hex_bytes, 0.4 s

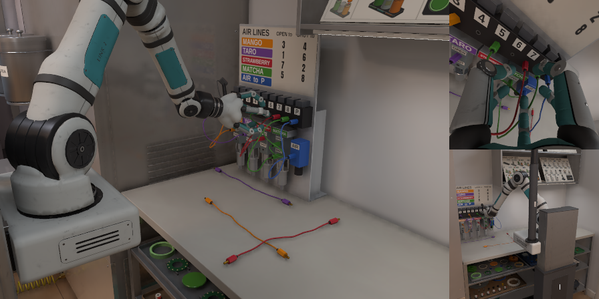R 104 304 1234, 83 28 48, 41 27 -87, 57, tips 0 -37 147, 35 -11 146, 21 30 146, -22 30 147, -35 -11 146. Base. Camera 594, 0 32 95, 100 0 0

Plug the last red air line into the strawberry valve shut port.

73D8964E0800800800A25800800800800800800800800800800800800800800800800800800
